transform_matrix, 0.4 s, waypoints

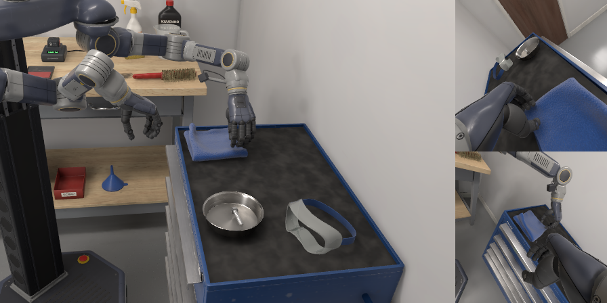R 366 82 128, 0 0 -100, 34 94 0, 29, tips 15 25 125, 21 68 125, 4 69 125, -12 69 121, -27 70 109. L 512 333 51, -1 0 -100, -73 68 1, 25, tips 15 -27 124, 21 -67 125, 4 -67 125, -13 -67 122, -28 -69 109. Camera 1102 -682 740, -43 73 -53, 83 55 8
right matrix: -0.939 0.343 -0.002 0.366 0.343 0.939 0.001 0.082 0.002 0.000 -1.000 0.128; gripper: 0.029; thumb: 0.015 0.025 0.125; index: 0.021 0.068 0.125; middle: 0.004 0.069 0.125; ring: -0.012 0.069 0.121; little: -0.027 0.070 0.109
left matrix: -0.678 -0.735 -0.007 0.512 -0.735 0.678 0.000 0.333 0.005 0.005 -1.000 0.051; gripper: 0.025; thumb: 0.015 -0.027 0.124; index: 0.021 -0.067 0.125; middle: 0.004 -0.067 0.125; ring: -0.013 -0.067 0.122; little: -0.028 -0.069 0.109

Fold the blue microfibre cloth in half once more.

right matrix: -0.939 0.344 -0.002 0.366 0.344 0.939 0.001 0.082 0.002 0.000 -1.000 0.128; thumb: 0.015 0.024 0.124; index: 0.021 0.069 0.125; little: -0.028 0.071 0.109
left matrix: -0.678 -0.735 -0.009 0.512 -0.735 0.678 0.000 0.334 0.006 0.006 -1.000 0.018; gripper: 0.024; thumb: 0.015 -0.028 0.124; index: 0.021 -0.066 0.125; ring: -0.013 -0.065 0.122; little: -0.028 -0.067 0.109
